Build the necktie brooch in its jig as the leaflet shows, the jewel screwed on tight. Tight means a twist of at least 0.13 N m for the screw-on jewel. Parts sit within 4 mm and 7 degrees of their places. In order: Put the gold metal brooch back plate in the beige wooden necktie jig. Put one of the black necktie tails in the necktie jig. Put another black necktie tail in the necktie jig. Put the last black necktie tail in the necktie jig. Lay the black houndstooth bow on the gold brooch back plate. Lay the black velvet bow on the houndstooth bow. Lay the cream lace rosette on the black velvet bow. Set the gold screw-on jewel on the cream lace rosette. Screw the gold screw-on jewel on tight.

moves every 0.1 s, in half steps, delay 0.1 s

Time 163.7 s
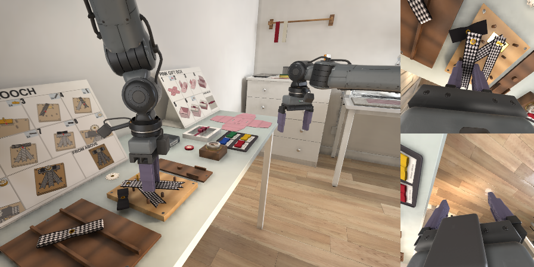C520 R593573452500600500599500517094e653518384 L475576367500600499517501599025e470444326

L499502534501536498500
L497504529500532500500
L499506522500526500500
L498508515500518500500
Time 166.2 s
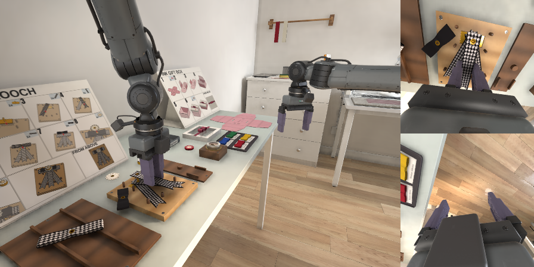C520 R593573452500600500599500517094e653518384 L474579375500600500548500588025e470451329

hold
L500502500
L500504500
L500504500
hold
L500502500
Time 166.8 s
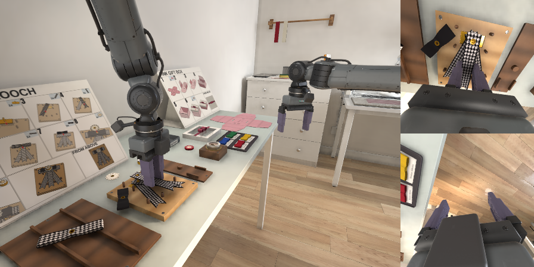C520 R593573452500600500599500517094e653518384 L474580375500600500548500588025e470451329

L500504500
hold
hold
L500500500
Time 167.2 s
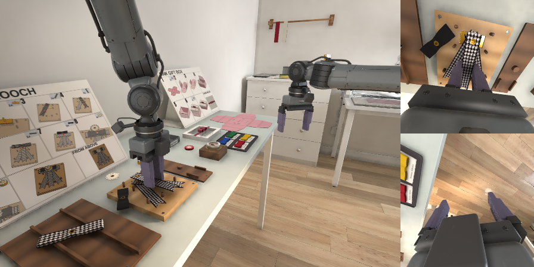C520 R593573452500600500599500517094e653518384 L474581375500600500548500588025e470452329

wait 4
L500502500
L500504500
L500506500
L500506500
L499506497
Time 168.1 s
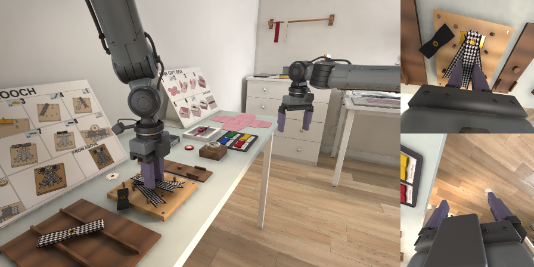C520 R593573452500600500599500517094e653518384 L475582375500600500548500588025e470453330

L499506497
L500506500
L500504500
L500504500
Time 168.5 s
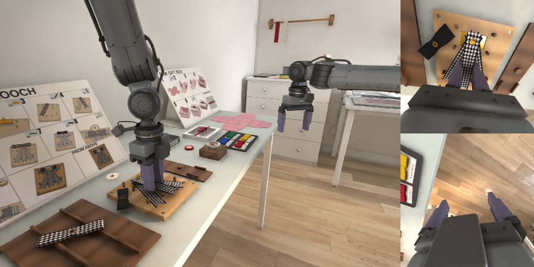C520 R593573452500600500599500517094e653518384 L474583375500600500548500588025e470454330

hold
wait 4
L502502501
hold
hold
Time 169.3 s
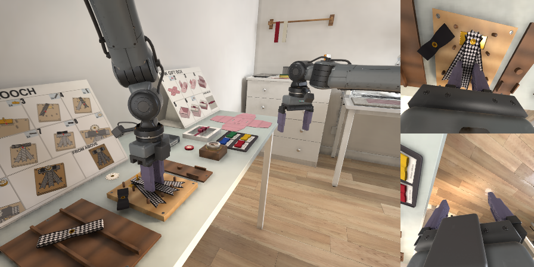C520 R593573452500600500599500517094e653518384 L475584375500600500548500588025e471454330

L500500500500500500515
L500500500500500500507
hold
hold
hold
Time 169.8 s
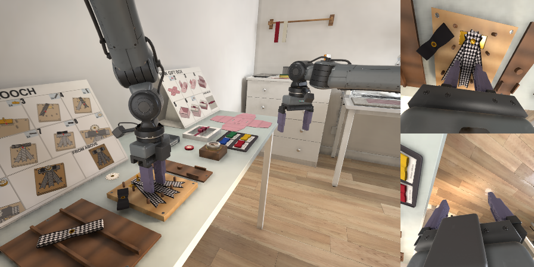C520 R593573452500600500599500517094e653518384 L475584375500600500548500588040e471454330

hold
hold
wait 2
L500488500
L498474499500498500500
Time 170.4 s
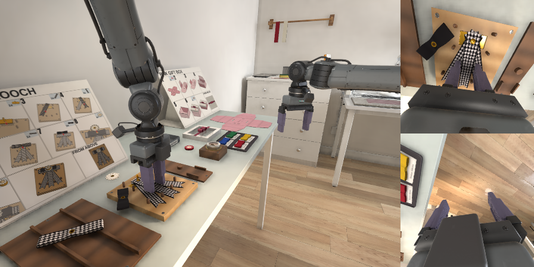C520 R593573452500600500599500517094e653518384 L475582375500600500548500588032e470453330

L492468493500488500500
L484470484500478500500
L472482465500472500500
L458492448500466500500
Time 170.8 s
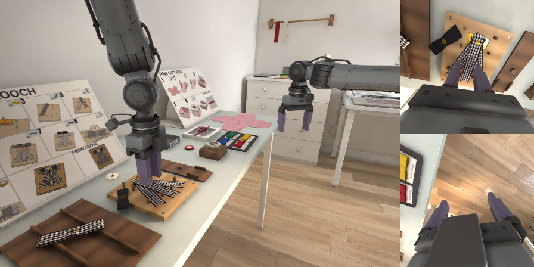C520 R593573452500600500599500517094e653518384 L470577370500600500532500595032e470446327

L452496440500464500500
L450498439500464500503
L452500440500464500500
L454500441500464500500
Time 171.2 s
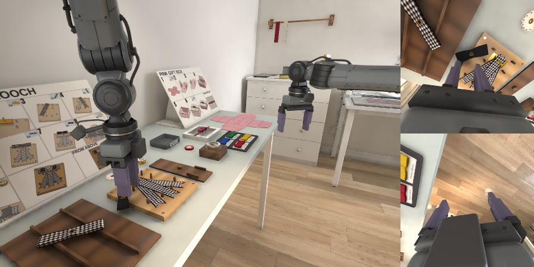C520 R593573452500600500599500517094e653518384 L460576358500600500508500600032e470440325

L453498442500464500500
L451498441500464500500
L452500444500464500500
L454506448500466500500
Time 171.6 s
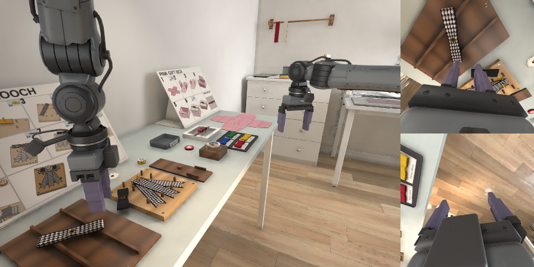C520 R593573452500600500599500517094e653518384 L450576346500600500480500598035e470437324

L462518457500470500500
L471528467499474502500
L481526477499480502500
L488518484500488500500
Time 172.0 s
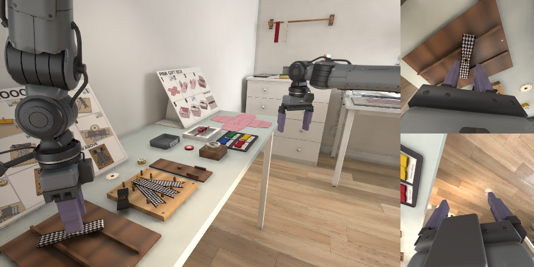C520 R593573452500600500599500517094e653518384 L443581338500600500461500592035e470441324

hold
L498502499
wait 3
L500502500
hold
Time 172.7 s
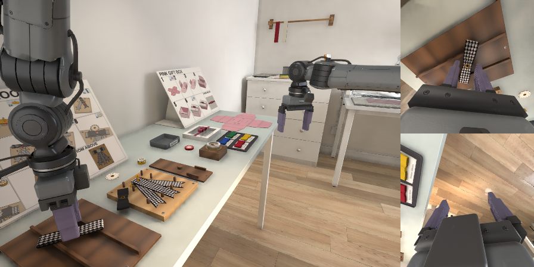C520 R593573452500600500599500517094e653518384 L442582337500600500459500591035e470443324

L500506500
L500508500500500500497
L499508502
L497506501
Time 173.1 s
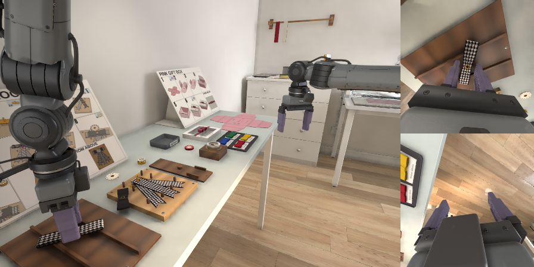C520 R593573452500600500599500517094e653518384 L442583337500600500459500591035e470444324

L498506499
hold
hold
L502500501
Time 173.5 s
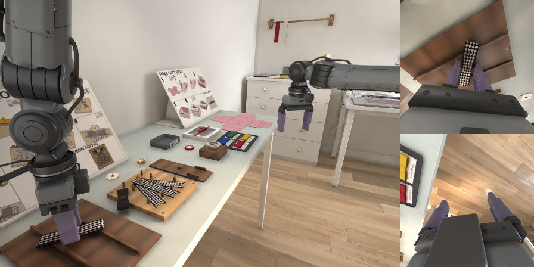C520 R593573452500600500599500517094e653518384 L442584337500600500459500591032e470445324

hold
L500500500
L500500500500500500495
hold
L500500500
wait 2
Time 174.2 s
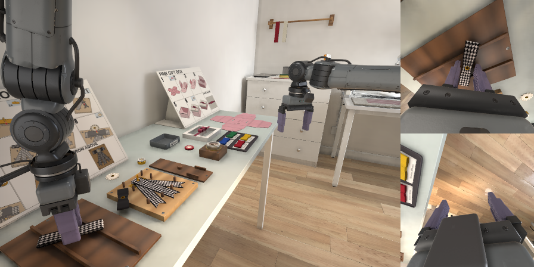C520 R593573452500600500599500517094e653518384 L442584337500600500459500591027e470445324

L500500500500500500495
hold
L500500500500500500495
hold
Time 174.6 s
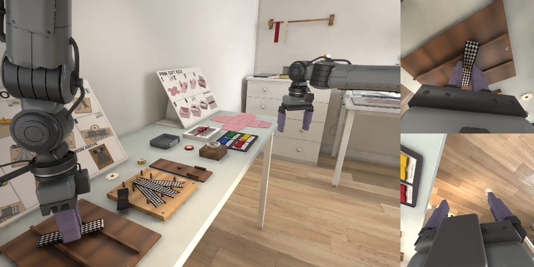C520 R593573452500600500599500517094e653518384 L442584337500600500459500591023e470445324

L500500500500500500495
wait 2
L500490500500498500504
L501476503500496500500
L506466517500490500500
L514464536500480500500
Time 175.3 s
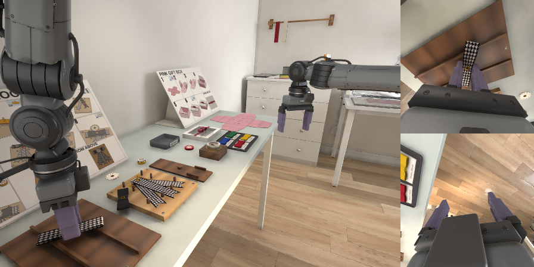C520 R593573452500600500599500517094e653518384 L442581337500600500457500590023e470441324

L524474554500474500500
L530488568500472500500
L531494574500472500500
L530494575500472500500
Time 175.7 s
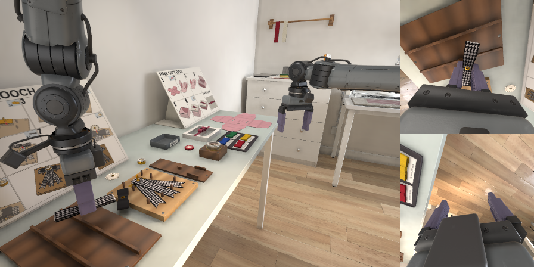C520 R593573452500600500599500517094e653518384 L448576352500600500438500579022e470439324

L528494574500472500500
L529496573500472500500
L532500572500472500500
L534502573500472500500
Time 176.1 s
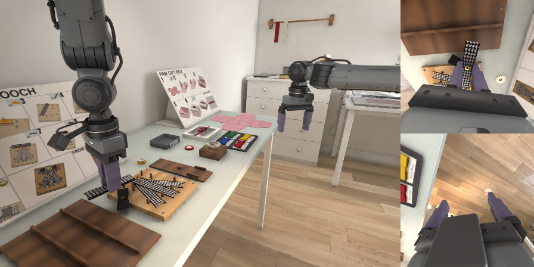C520 R593573452500600500599500517094e653518384 L454575366500600500424500565023e470445327

L530506568500474500500
L522508557500478500500
L515510539500484500500
L511508525500492500500
